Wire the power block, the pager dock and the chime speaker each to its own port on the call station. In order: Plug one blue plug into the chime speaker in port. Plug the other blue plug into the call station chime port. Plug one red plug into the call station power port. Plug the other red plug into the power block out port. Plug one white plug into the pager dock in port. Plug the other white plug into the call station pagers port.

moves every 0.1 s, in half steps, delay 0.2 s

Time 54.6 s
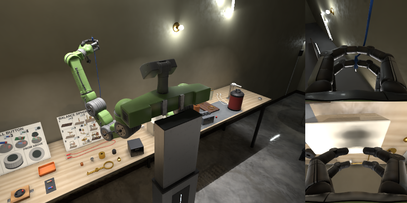C527 R511718628486597522415500447030t518477630i518522630m482522630r482478630e538696549 L400555582530474592405501531000t519506629i518497630m482490629r482510629e412638502

hold
hold
hold
hold
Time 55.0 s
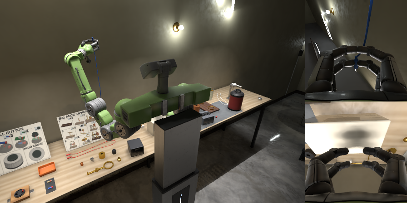C527 R511718628486597522415500447030t518477630i518522630m482522630r482478630e538696549 L400555582530474592405501531000t519506629i518497630m482490629r482510629e412638502

hold
hold
hold
hold
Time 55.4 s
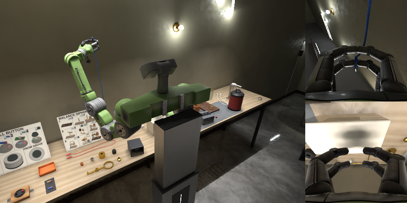C527 R511718628486597522415500447030t518477630i518522630m482522630r482478630e538696549 L400555582530474592405501531000t519506629i518497630m482490629r482510629e412638502

hold
hold
hold
hold
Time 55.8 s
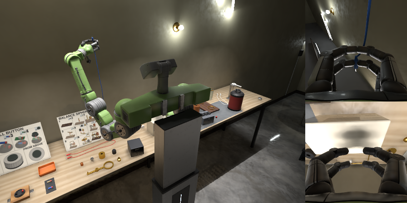C527 R511718628486597522415500447030t518477630i518522630m482522630r482478630e538696549 L400555582530474592405501531000t519506629i518497630m482490629r482510629e412638502

hold
hold
hold
hold
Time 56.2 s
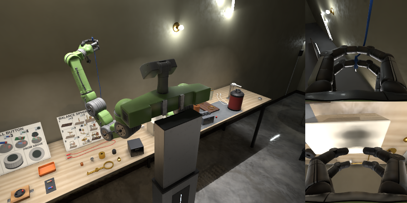C527 R511718628486597522415500447030t518477630i518522630m482522630r482478630e538696549 L400555582530474592405501531000t519506629i518497630m482490629r482510629e412638502

hold
hold
hold
hold
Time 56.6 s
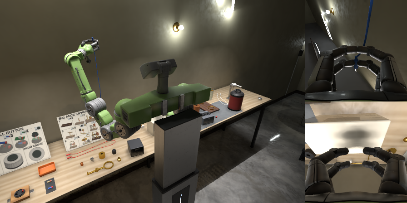C527 R511718628486597522415500447030t518477630i518522630m482522630r482478630e538696549 L400555582530474592405501531000t519506629i518497630m482490629r482510629e412638502

hold
hold
hold
hold
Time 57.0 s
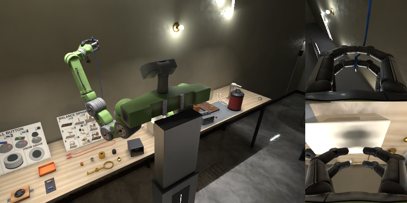C527 R511718628486597522415500447030t518477630i518522630m482522630r482478630e538696549 L400555582530474592405501531000t519506629i518497630m482490629r482510629e412638502

hold
hold
hold
hold
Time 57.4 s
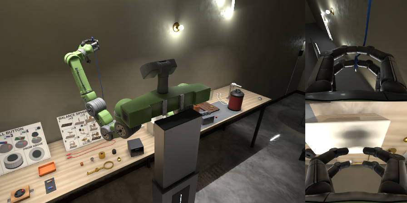C527 R511718628486597522415500447030t518477630i518522630m482522630r482478630e538696549 L400555582530474592405501531000t519506629i518497630m482490629r482510629e412638502

hold
hold
hold
hold
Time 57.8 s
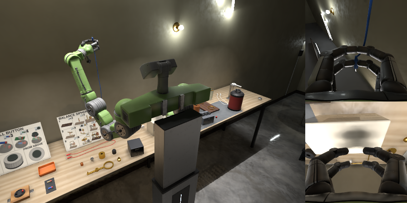C527 R511718628486597522415500447030t518477630i518522630m482522630r482478630e538696549 L400555582530474592405501531000t519506629i518497630m482490629r482510629e412638502

hold
hold
hold
hold
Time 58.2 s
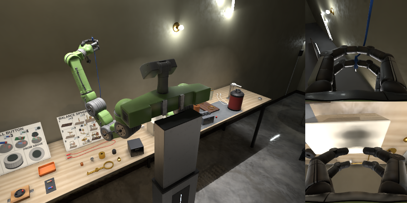C527 R511718628486597522415500447030t518477630i518522630m482522630r482478630e538696549 L400555582530474592405501531000t519506629i518497630m482490629r482510629e412638502

hold
hold
hold
hold
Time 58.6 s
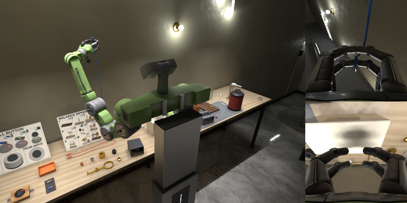C527 R511718628486597522415500447030t518477630i518522630m482522630r482478630e538696549 L400555582530474592405501531000t519506629i518497630m482490629r482510629e412638502

hold
hold
hold
hold
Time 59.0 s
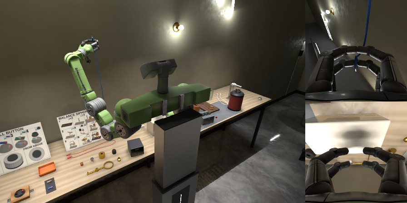C527 R511718628486597522415500447030t518477630i518522630m482522630r482478630e538696549 L400555582530474592405501531000t519506629i518497630m482490629r482510629e412638502

hold
hold
hold
hold
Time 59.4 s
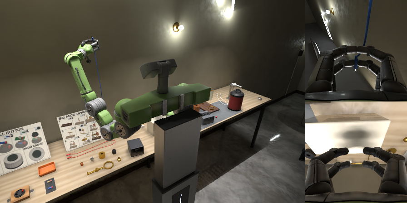C527 R511718628486597522415500447030t518477630i518522630m482522630r482478630e538696549 L400555582530474592405501531000t519506629i518497630m482490629r482510629e412638502

hold
hold
hold
hold
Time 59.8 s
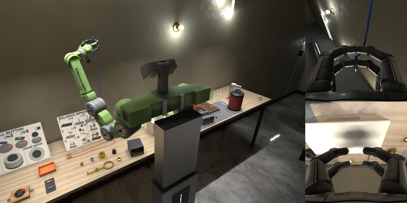C527 R511718628486597522415500447030t518477630i518522630m482522630r482478630e538696549 L400555582530474592405501531000t519506629i518497630m482490629r482510629e412638502

hold
hold
hold
hold
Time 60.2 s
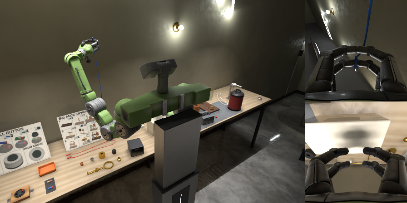C527 R511718628486597522415500447030t518477630i518522630m482522630r482478630e538696549 L400555582530474592405501531000t519506629i518497630m482490629r482510629e412638502

hold
hold
hold
hold
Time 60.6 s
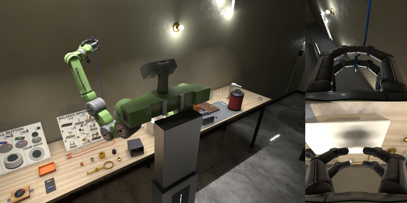C527 R511718628486597522415500447030t518477630i518522630m482522630r482478630e538696549 L400555582530474592405501531000t519506629i518497630m482490629r482510629e412638502

hold
hold
hold
hold
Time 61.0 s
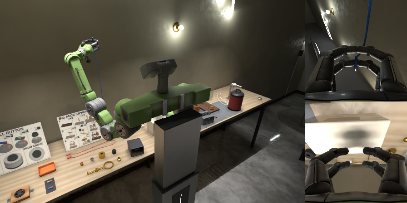C527 R511718628486597522415500447030t518477630i518522630m482522630r482478630e538696549 L400555582530474592405501531000t519506629i518497630m482490629r482510629e412638502

hold
hold
hold
hold
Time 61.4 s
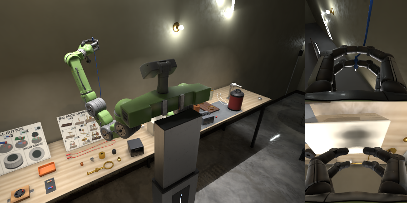C527 R511718628486597522415500447030t518477630i518522630m482522630r482478630e538696549 L400555582530474592405501531000t519506629i518497630m482490629r482510629e412638502

hold
hold
L508500496500504500500
L519500494500508500500
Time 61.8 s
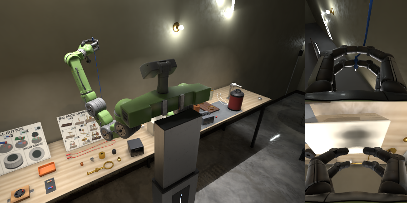C527 R511718628486597522415500447030t518477630i518522630m482522630r482478630e538696549 L400555582530474592405501531000t519506629i518497630m482490629r482510629e412638502

L532500491500514500500
L543500490500522500500
L556498485500530500500
L568496483502536501500
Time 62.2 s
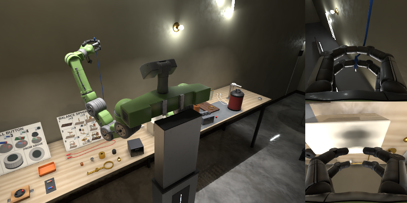C527 R511718628486597522415500447030t518477630i518522630m482522630r482478630e538696549 L404555581537474589408501538000t519506629i518497630m482490629r482510629e412638502

L574498481502536501500
L577500481500532500500
L580502483500528500500
L581500486500526503500
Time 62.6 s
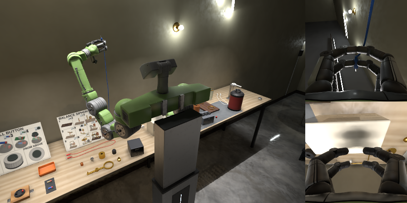C527 R511718628487597522415500447030t518477630i518522630m482522630r482478630e538696549 L421555577559474576421501561000t519506629i518497630m482490629r482510629e414638505

L578500494500520503500
L574502506500516500500
L568504523500510500500e538502523
L563506535500506500500
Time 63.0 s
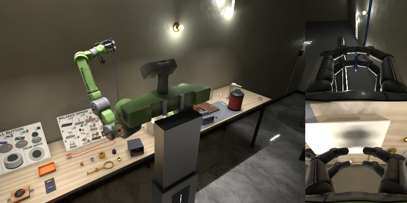C527 R511718628486597522415500447030t518477630i518522630m482522630r482478630e538696549 L437556576570474567431501572000t519506629i518497630m482490629r482510629e418640510

L561508546
L557506553500502500500
L556506555
L557508553
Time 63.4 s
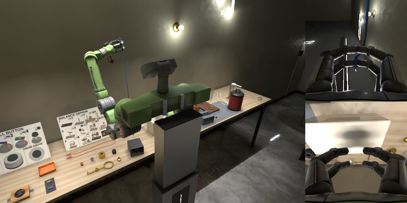C527 R511718628487597522415500447030t518477630i518522630m482522630r482478630e538696549 L449557584572474565433501574000t519506629i518497630m482490629r482510629e425641514

L555510549
L549512547
L539518542
L529528537
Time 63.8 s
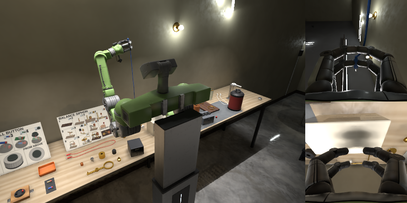C527 R511718628486597522415500447030t518477630i518522630m482522630r482478630e538696549 L460559596572474564434501575000t519506629i518497630m482490629r482510629e433642521

L517538530
L508546523
L501554516
L498556509
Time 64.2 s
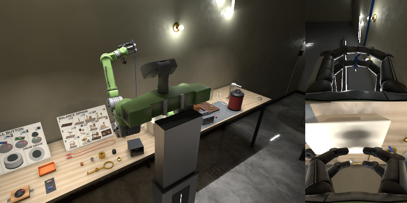C527 R511718628486597522415500447030t518477630i518522630m482522630r482478630e538696549 L466566605572474564433500575000t519506629i518497630m482490629r482510629e438645525

L499558502
L503556492
L506556482e511542473
L509556474
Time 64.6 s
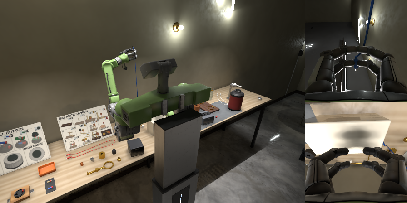C527 R511718628486597522415500447030t518477630i518522630m482522630r482478630e538696549 L466578607572474565433501574000t519506629i518497630m482490629r482510629e439655525

L512556464
L514556458499500502500
L511558458498500503500
L509560459496500505500
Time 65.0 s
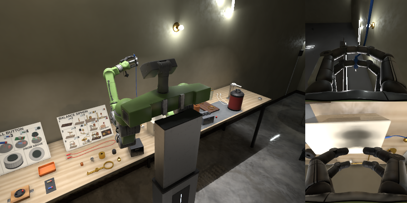C527 R511718628486597522415500447030t518477630i518522630m482522630r482478630e538696549 L469592600571474565433501574000t519506629i518497630m482490629r482510629e442669516

L503562457495500506500
L495562456493500510500
L485566456492498511500
L474566458492498511500
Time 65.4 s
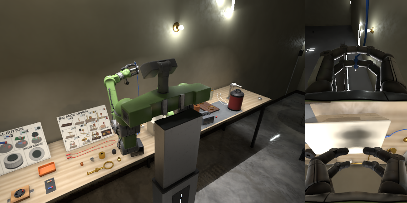C527 R511718628486597522415500447030t518477630i518522630m482522630r482478630e538696549 L469604593571478567432501573000t519506629i518497630m482490629r482510629e444678510

L463568462490498510500
L453566467490498510500
L443562469491498508500
L438560473493498510500e487512468
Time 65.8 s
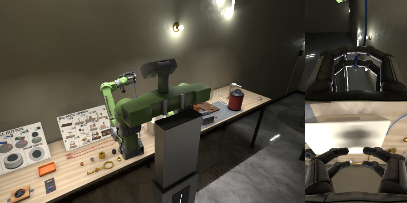C527 R511718628486597522415500447030t518477630i518522630m482522630r482478630e538696549 L462620584570488570429501571000t519506629i518497630m482490629r482510629e443687499

Re500496500 L438560473494498508500e486512472
L439558474492498507500
L448550479494498505500
L458538483495498506500
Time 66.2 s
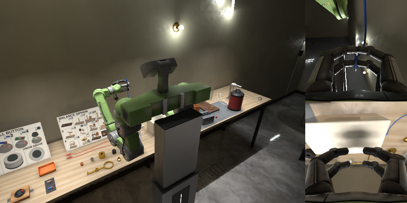C527 R511718628486597522415500447030t518477630i518522630m482522630r482478630e538695549 L449633579569496572428501569000t519506629i518497630m482490629r482510629e440691493

L471528488
L482518494498500503500
L492508497
hold
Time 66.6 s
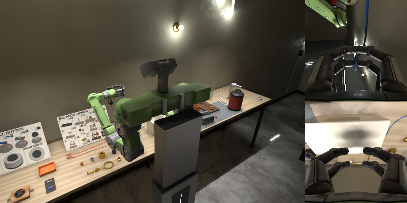C527 R511718628486597522415500447030t518477630i518522630m482522630r482478630e538695549 L442640577568499573427500568000t519506629i518497630m482490629r482510629e439692491

hold
hold
hold
hold
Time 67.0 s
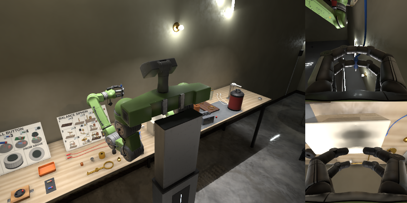C527 R511718628486597522415500447030t518477630i518522630m482522630r482478630e538695549 L441640577568500573427500568000t519506629i518497630m482490629r482510629e438692491

hold
hold
hold
R482498491498504499500 L502498497
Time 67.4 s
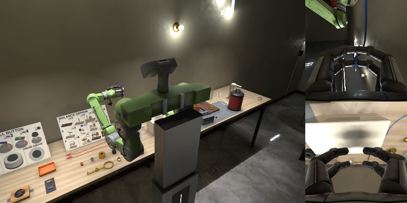C527 R511718628486597522415500447030t518477630i518522630m482522630r482478630e538695549 L441640577568500573427500568000t519506629i518497630m482490629r482510629e438692491

R460498483495510496500
R430496470489518494500
R405494460485526494500e452470511
R390496457485530494500
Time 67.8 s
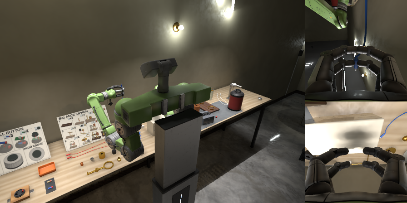C527 R503718624490598519412500453030t518477630i518522630m482522630r482478630e535694550 L442640577568500573427500568000t519506629i518497630m482490629r482510629e438692491

R387502454483530492500
R388510453482530494500
R395516456482530497500
R424548468481530498500
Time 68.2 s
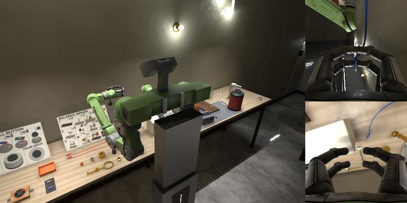C527 R482718616498600509404501471030t518477630i518522630m482522630r482478630e525688552 L441640577568500573427500568000t519506629i518497630m482490629r482510629e439692490

R456580482480532500500
R484606495480532503500
R498618503483530502500
R505618504485524504500
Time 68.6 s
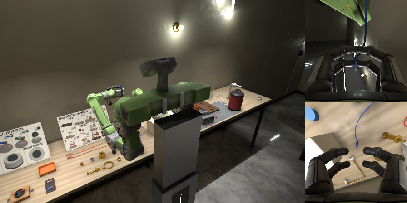C527 R467734610502600493400501497030t518477630i518522630m482522630r482478630e514693558 L441640577568500573427500568000t519506629i518497630m482490629r482510629e439692490

R504606501489518504500
R503576500495510504500
R502546497500504503500
R504520498 L502498497
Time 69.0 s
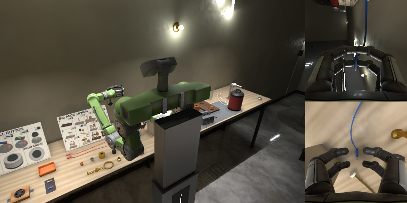C527 R467756611500599484401501510030t518477630i518522630m482522630r482478630e514704560 L441640577568500573427500568000t519506629i518497630m482490629r482510629e439692490

hold
R503500500
hold
R501502498t500504500i500498500m500498500r500502500
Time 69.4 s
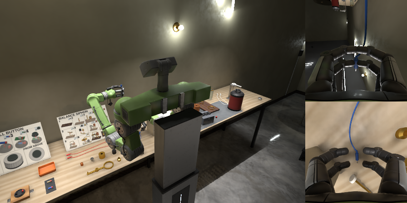C527 R467759610499599484401500511030t518477630i518522630m482522630r482478630e515706560 L441640577568500573427500568000t519506629i518497630m482490629r482510629e439692490

R501518498t500503499i500497499m500497499r500503499
R501538496499498502500t500506498i500492497m500492497r500508497
R502548494t500499500i500499500m500499500r500501500
R504548495502498501500t500503499i500495498m500495498r500505498
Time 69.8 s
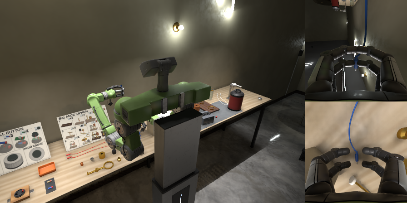C527 R467762610499599484401500510024t518480630i518520630m482520630r482480630e515706559 L441640577568500573427500568000t519506629i518497630m482490629r482510629e439692490

R504538495t500499501i500502502m500502502r500498502
R504526495
R502512497
hold
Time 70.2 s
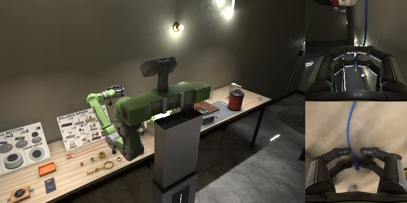C527 R467772609498599484400500509021t518481630i518518630m482518630r482482630e516709558 L441640577568500573427500568000t519506629i518497630m482490629r482510629e439692490

Rm500502501
Rr500498501
Rt500503500i500497500m500499501r500501501
Rt500505500i500495500m500496501r500504501
Rt500505500i500495500
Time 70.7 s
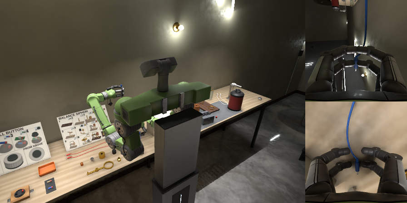C527 R467772609498599485400500509021t518481630i518519630m482518630r482482630e516709558 L441640577568500573427500568000t519506629i518497630m482490629r482510629e439692491

Rt500504500i500495500m500496501r500504501
Ri500495500m500496501r500504501
Rt500503500i500495500m500496501r500504501
Rt500503500i500495500m500496500r500504500
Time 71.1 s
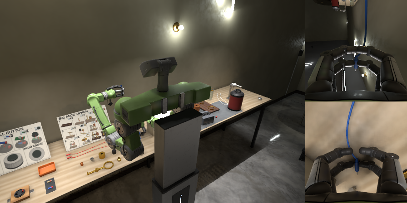C527 R467772610498599485400499509010t518487630i518513631m482514630r482486630e516709558 L441640577568500573427500568000t519506629i518497630m482490629r482510629e439692491

Rt500504500i500495500m500501500r500499500
Rt500504500i500495500m500501500r500499500
Rt500504500i500496500
Rt500504500
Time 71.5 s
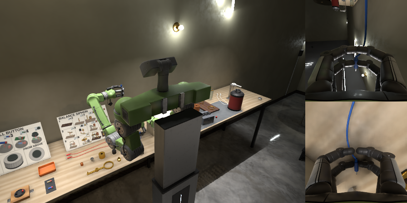C527 R467772610498599485400499509000t518491630i518507631m482512630r482488630e516709558 L441640577568500573427500568000t519506629i518497630m482490629r482510629e439692490

Rt500500499i500498498m500499500r500501500
Rt500504496i500491494m500493497r500507497 L500502497
R501494498t500509493i500484489m500486492r500514492 L488512496495494504500
R501484498t500512491i500480485m500481488r500519488 L473524492490484507500
R501460498 L450544487482474514500
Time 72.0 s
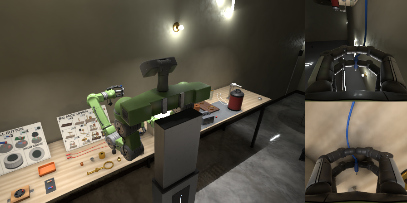C527 R467772609498599485400500509000t518493630i518504630m482511629r482489629e516709558 L440641577567501574426500567000t519506629i518497630m482490629r482510629e439692490

R505440496i500482486 L429564481474464518500
R512418497504496501500 L418574478468458519500
R522402501512492501500 L416580479466454519500
R535392504522484501500 L413580479462454517500
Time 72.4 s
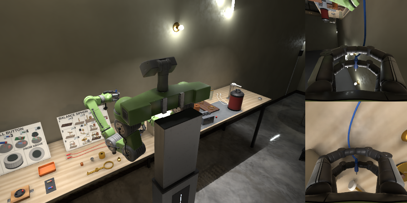C527 R467763609498599485400499509000t518494629i518503629m482510629r482490629e516708558 L428652574550518585414501551000t519506629i518497630m482490629r482510629e439693486

R548388506529478502500 L413580479460454513500
R555384507535474504500 L422580471460452510500
R557380508536474505500 L431580458460452507500
R558380509535474507500 L443578439458452503500
